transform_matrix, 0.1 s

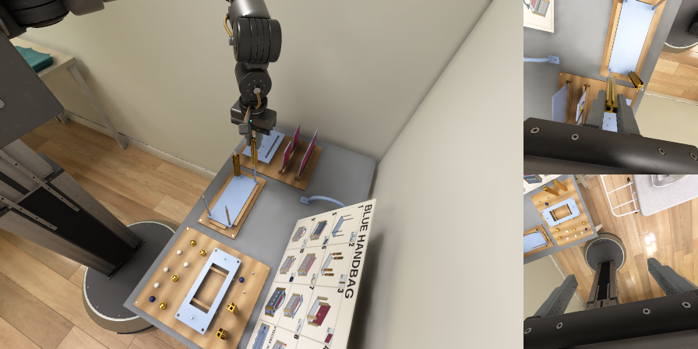R 336 -154 516, 0 0 -100, 0 -100 0, 110. L 414 451 220, 1 0 -100, -99 -12 -1, 18. Camera 676 56 735, -29 50 -82, 85 53 2
right matrix: 1.000 -0.001 0.000 0.336 -0.001 -1.000 0.000 -0.154 0.000 0.000 -1.000 0.516; gripper: 0.110
left matrix: 0.119 -0.993 0.007 0.414 -0.993 -0.119 0.004 0.451 -0.003 -0.008 -1.000 0.220; gripper: 0.018

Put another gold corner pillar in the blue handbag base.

right matrix: 1.000 -0.002 0.000 0.336 -0.002 -1.000 0.000 -0.154 0.000 0.000 -1.000 0.516
left matrix: 0.118 -0.993 0.008 0.414 -0.993 -0.118 0.003 0.451 -0.002 -0.009 -1.000 0.179; gripper: 0.000
